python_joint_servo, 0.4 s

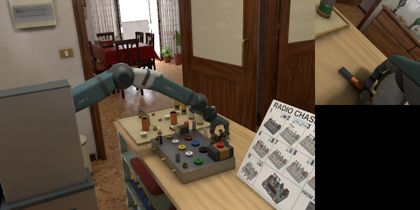R joints 92 62 61 20 0, 55 -748 822, 0 0 -100, -2 -100 0, 0, tips 18 34 106, 19 54 108, 6 44 71. Torso joints 582. Base. Camera -977 -51 1422, 88 -34 -32, -39 -92 -8
arm.servo_j([1.597, 1.079, 1.069, 0.346, -0.006])
arm.gripper.move(0.000)
arm.move_thumb(0.018, 0.034, 0.106)
arm.move_index(0.019, 0.054, 0.108)
arm.move_middle(0.006, 0.044, 0.071)
torso.move(0.582)
base.move(0.000, 0.000, 0.000)

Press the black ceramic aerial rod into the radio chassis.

arm.servo_j([1.597, 1.053, 1.071, 0.371, -0.006])
arm.move_thumb(0.018, 0.038, 0.105)
arm.move_index(0.020, 0.049, 0.105)
arm.move_middle(0.006, 0.044, 0.066)
